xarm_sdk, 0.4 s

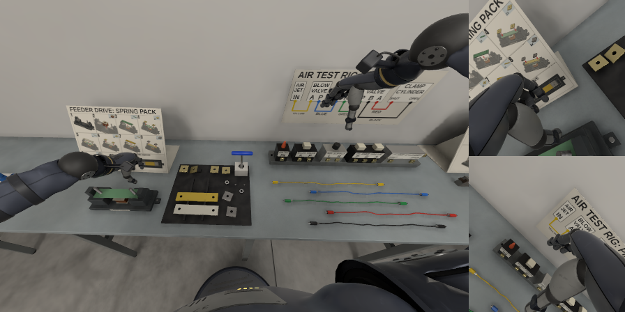R 467 -381 357, 0 0 -100, 100 0 0, 96, tips 15 -12 123, 21 106 124, 4 106 125, -13 107 122, -28 104 102. L 544 295 117, 4 0 -100, -98 19 -4, 32, tips 15 -14 124, 15 -79 125, 6 -43 74, -10 -41 66, -21 -39 60. Base. Camera 127 -14 620, 65 -12 -75, -18 -98 0
right.set_servo_cartesian([467.5, -380.6, 357.3, -179.9, 0.0, 90.0])
right.set_gripper_position(850)
right.move_thumb(15.0, -12.1, 123.1)
right.move_index(21.1, 105.7, 124.2)
right.move_middle(4.0, 106.3, 125.3)
right.move_ring(-12.5, 106.7, 121.6)
right.move_little(-28.1, 104.4, 102.2)
left.set_servo_cartesian([544.0, 295.0, 116.6, -177.9, 0.2, -101.0])
left.set_gripper_position(285)
left.move_thumb(14.7, -13.9, 124.5)
left.move_index(15.3, -78.8, 125.5)
left.move_middle(6.5, -43.4, 74.1)
left.move_ring(-9.7, -40.5, 65.8)
left.move_little(-21.0, -38.7, 59.7)
base.move(0.0, 0.0, 0.0)

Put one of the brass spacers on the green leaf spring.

right.set_servo_cartesian([467.5, -380.4, 357.3, -179.9, 0.0, 90.1])
right.move_thumb(14.9, -12.0, 123.1)
left.set_servo_cartesian([580.8, 213.4, 88.5, -177.9, 0.2, -101.2])
left.set_gripper_position(282)
left.move_thumb(14.8, -13.9, 124.5)
left.move_index(15.4, -78.9, 125.5)
left.move_middle(6.5, -43.4, 74.2)
left.move_ring(-9.7, -40.6, 65.8)
left.move_little(-21.2, -39.1, 59.3)
